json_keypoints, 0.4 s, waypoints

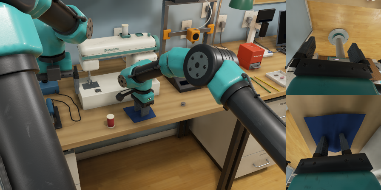R 796 -64 14, 0 0 -100, 95 33 0, 35. L 609 250 284, 0 0 -100, 0 -100 0, 94. Camera -64 214 699, 79 -26 -56, -29 -96 3
{"right": {"points": [796.3, -63.8, 133.5, 770.4, -72.8, 13.5, 822.2, -54.9, 13.6]}, "left": {"points": [609.0, 250.4, 403.6, 609.0, 193.3, 283.6, 609.0, 307.3, 283.6]}}

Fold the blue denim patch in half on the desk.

{"right": {"points": [796.6, -64.0, 128.6, 774.0, -71.6, 8.6, 819.2, -56.0, 8.6]}, "left": {"points": [609.1, 250.4, 403.5, 609.1, 193.4, 283.5, 609.1, 307.4, 283.5]}}
